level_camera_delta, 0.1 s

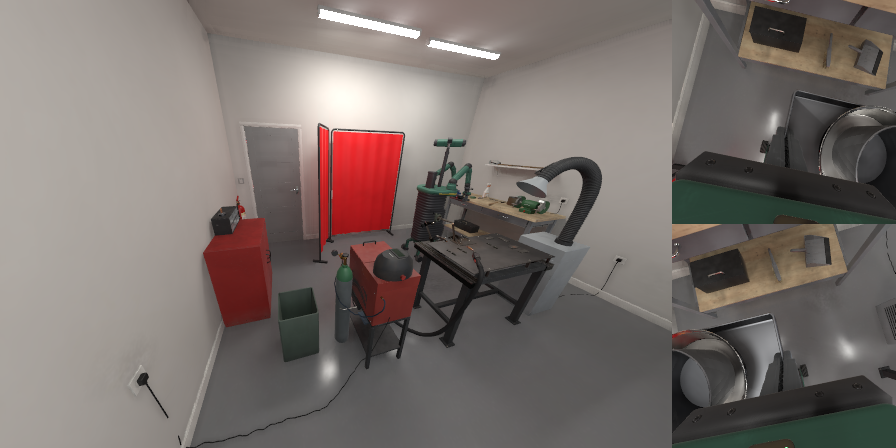R 2098 751 2859, 25 96 7, 26 0 -97, 3. L 2035 749 3098, 25 96 7, 26 1 -97, 3. Base. Camera 850, 1 39 92, 100 -2 0

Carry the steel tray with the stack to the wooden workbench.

R505502504500500501498 L506501498500501500497 B532500501
